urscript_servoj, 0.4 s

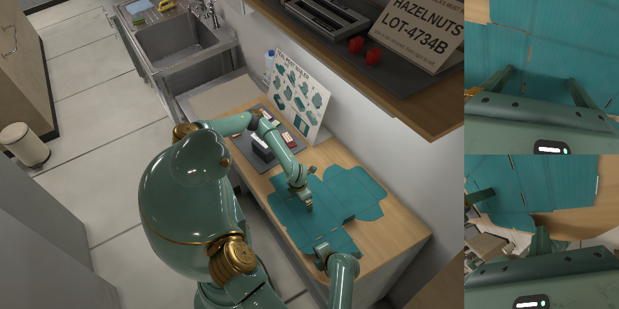R joints 50 67 -71 119 110 -64 51, 342 -198 44, -6 57 -82, 9 -82 -57, 0. L joints 74 21 -96 104 90 -98 123, 408 48 16, 12 1 -99, 11 -99 0, 110. Torso joints 367. Base. Camera 71 -570 1212, 10 63 -77, 93 -34 -16
servoj([0.8725, 1.1724, -1.2431, 2.0819, 1.9147, -1.1231, 0.8961]) # right
rq_move(255) # right
servoj([1.2983, 0.3682, -1.6818, 1.8124, 1.5737, -1.7173, 2.1487]) # left
rq_move(0) # left
set_torso([0.367])
set_base([0.000, 0.000, 0.0000])

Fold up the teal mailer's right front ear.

servoj([1.0176, 0.9142, -1.3764, 2.1829, 1.6340, -1.4012, 1.4876]) # right
servoj([1.2806, 0.3598, -1.6871, 1.7937, 1.5550, -1.7033, 2.1415]) # left
set_torso([0.366])
set_base([0.000, 0.000, -0.0001])
